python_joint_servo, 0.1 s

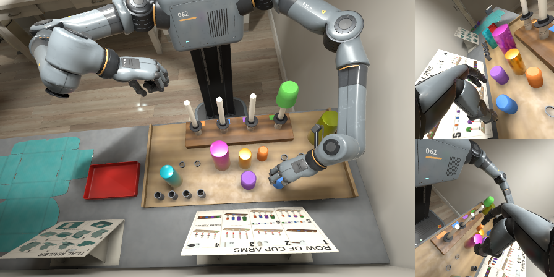R joints 76 83 -53 99 -43 88 120, 436 -159 474, 0 1 -100, -18 98 1, 31, tips 17 14 124, 26 79 125, 6 44 75, -13 41 66. L joints 71 57 -90 57 -37 59 92, 644 208 167, 2 -1 -100, -17 98 -1, 73, tips 16 -2 124, 28 -91 125, 6 -92 124, -13 -40 66. Torso joints 698. Base. Camera 848 23 948, -44 -9 -89, 9 99 -14
right.servo_j([1.327, 1.455, -0.917, 1.732, -0.755, 1.528, 2.087])
right.gripper.move(0.031)
right.move_thumb(0.017, 0.014, 0.124)
right.move_index(0.026, 0.079, 0.125)
right.move_middle(0.006, 0.044, 0.075)
right.move_ring(-0.013, 0.041, 0.066)
left.servo_j([1.237, 1.000, -1.563, 0.996, -0.651, 1.024, 1.609])
left.gripper.move(0.073)
left.move_thumb(0.016, -0.002, 0.124)
left.move_index(0.028, -0.091, 0.125)
left.move_middle(0.006, -0.092, 0.124)
left.move_ring(-0.013, -0.040, 0.066)
torso.move(0.698)
base.move(0.000, 0.000, 0.000)

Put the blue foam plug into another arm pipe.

right.servo_j([1.327, 1.455, -0.917, 1.733, -0.755, 1.528, 2.087])
right.move_thumb(0.017, 0.013, 0.124)
right.move_index(0.027, 0.079, 0.125)
right.move_middle(0.006, 0.043, 0.075)
left.servo_j([1.195, 0.967, -1.561, 0.962, -0.645, 0.995, 1.568])
left.gripper.move(0.074)
left.move_index(0.027, -0.091, 0.125)
left.move_ring(-0.013, -0.041, 0.066)
